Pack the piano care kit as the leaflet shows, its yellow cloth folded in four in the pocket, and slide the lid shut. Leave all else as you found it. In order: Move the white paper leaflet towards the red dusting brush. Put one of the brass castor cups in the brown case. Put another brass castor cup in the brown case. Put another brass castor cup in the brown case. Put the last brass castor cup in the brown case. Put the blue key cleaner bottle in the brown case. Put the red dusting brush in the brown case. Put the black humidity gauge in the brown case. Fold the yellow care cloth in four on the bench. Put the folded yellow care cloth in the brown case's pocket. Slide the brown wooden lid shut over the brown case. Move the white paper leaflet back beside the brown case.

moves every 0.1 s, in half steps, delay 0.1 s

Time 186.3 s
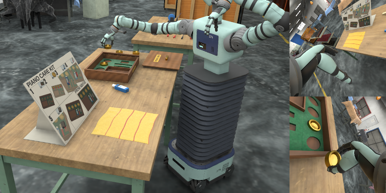C527 R439656752491599513419501441049t514509605i518570605m503570605e526630790 L585584592498600499564502576081t513510603i518411604m503410605e665565580

R506494452500480500500
R506492452500480500500
R508494453500480500500t500514498i499490499m501496500
R507496454498480499500e486514475
R506502461498482499500
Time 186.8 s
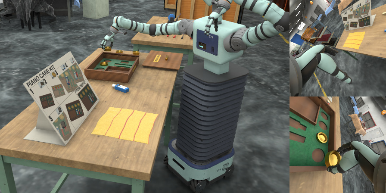C527 R441656740490599512431501428049t513509605i518570605m503570605e523631786 L585584592498600499564502576081t513510603i518411604m503410605e665565580

R506510471499488502500
R506514483499492502500
R506514492
R504508497
hold
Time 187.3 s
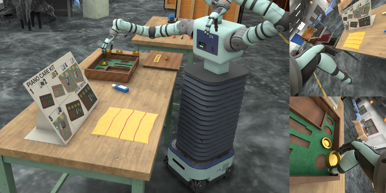C527 R442660735488599510437501422049t513509604i518570605m504570605e522635783 L585584592498600499564502576081t513510603i518411604m503410605e665565580

hold
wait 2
R503498499
R503502499
R503504499
R503506499
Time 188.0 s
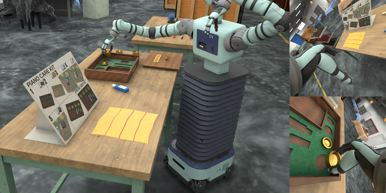C527 R441661735488599510437501422049t513509604i518570605m504570605e522635783 L585584592498600499564502576081t513510603i518411604m503410605e665565580

R504506500
R504508500
R504508500
R502508501
R502506501
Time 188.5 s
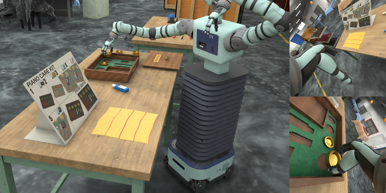C527 R442665735488599510437501422049t513509604i518570605m504570605e522637783 L585584592498600499564502576081t513510603i518411604m503410605e665565580

R504506500
R504508500
R503508499
R503506499
R503506499
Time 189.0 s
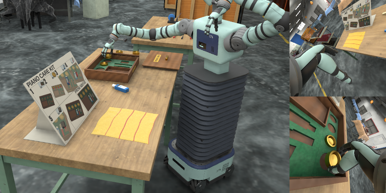C527 R442667735488599510437501422049t513509604i518570605m504570605e523639782 L585584592498600499564502576081t513510603i518411604m503410605e665565580

R503508499
R502508501
R502506501
R504506502
R504508502
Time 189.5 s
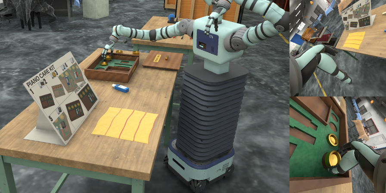C527 R442671735488599510437501422049t513509604i518570605m504570605e523640782 L585584592498600499564502576081t513510603i518411604m503410605e665565580

R502508501
R502506501
R502506501
R503508499
R503508499
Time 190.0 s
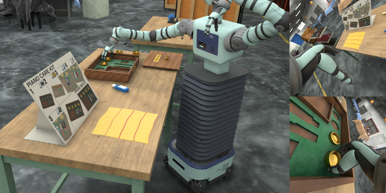C527 R442674735488599510437501422049t513509604i518570605m504570605e524642782 L585584592498600499564502576081t513510603i518411604m503410605e665565580

R503506499
R503496499
hold
hold
hold
